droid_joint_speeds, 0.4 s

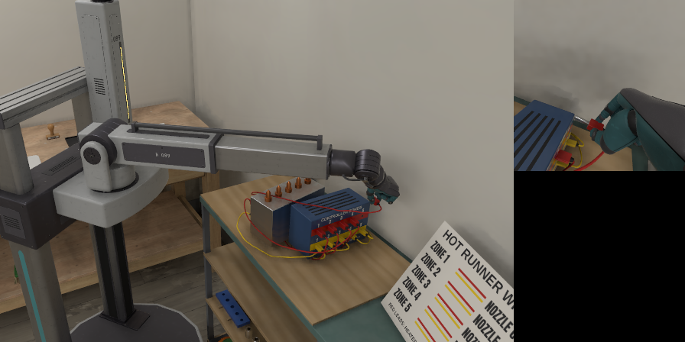R joints -10 93 297 37 -74 -36, 829 267 1055, -25 22 -94, 67 74 0, 0, tips 15 39 121, 16 63 122, 7 32 70, -8 29 64, -17 31 57. Torso joints 704. Base. Camera 1029 -1101 1884, -35 80 -48, 91 41 1

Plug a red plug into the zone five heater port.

[0.00, -0.03, 0.006, -0.01, 0.00, -0.02, 1.00, 0.000, 0.000, 0.000, 0.000, 0.000, 0.000, 0.000, 0.000, 0.000, 0.000, 0.000, 0.000, 0.000, 0.000, 0.000, 0.000, 0.000, 0.000, 0.000]
